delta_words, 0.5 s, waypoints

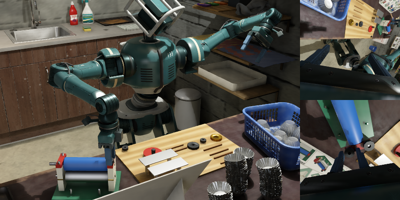R -137 701 1042, 1 100 -1, 14 0 99, 34. L 479 505 1625, -51 79 -35, -72 -61 -32, 110. Base. Camera 851, 0 42 91, 100 0 0

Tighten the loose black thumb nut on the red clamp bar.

R right 0 ccw 65 L right 0 B500500500
